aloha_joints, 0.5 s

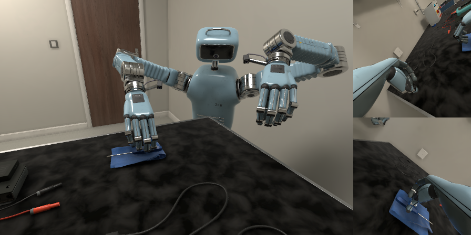R joints 124 72 -96 94 104 -39 11, 685 -82 39, 0 0 -100, 79 61 0, 30, tips 16 66 126, 24 113 127, 7 112 127, -12 113 122, -28 116 106. L joints 145 95 -99 116 85 -69 54, 590 229 132, 0 0 -100, -100 0 0, 20, tips 16 -71 126, 25 -107 127, 6 -108 127, -12 -108 122, -28 -111 106. Torso joints 190. Camera 1134 183 334, -86 -33 -38, -36 93 1
[2.536, 1.659, -1.732, 2.033, 1.476, -1.200, 0.942, 0.19, 0.016, -0.071, 0.126, 0.025, -0.107, 0.127, 0.006, -0.108, 0.127, -0.012, -0.108, 0.122, -0.028, -0.111, 0.106, 2.164, 1.261, -1.671, 1.648, 1.820, -0.677, 0.199, 0.28, 0.016, 0.066, 0.126, 0.024, 0.113, 0.127, 0.007, 0.112, 0.127, -0.012, 0.113, 0.122, -0.028, 0.116, 0.106, 0.190]

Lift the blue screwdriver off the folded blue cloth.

[2.534, 1.659, -1.734, 2.034, 1.474, -1.197, 0.944, 0.18, 0.016, -0.070, 0.126, 0.025, -0.107, 0.127, 0.006, -0.108, 0.127, -0.012, -0.108, 0.122, -0.027, -0.111, 0.106, 2.309, 1.452, -1.665, 1.803, 1.767, -0.832, 0.369, 0.30, 0.016, 0.063, 0.126, 0.024, 0.115, 0.127, 0.007, 0.115, 0.127, -0.012, 0.116, 0.122, -0.028, 0.118, 0.106, 0.191]
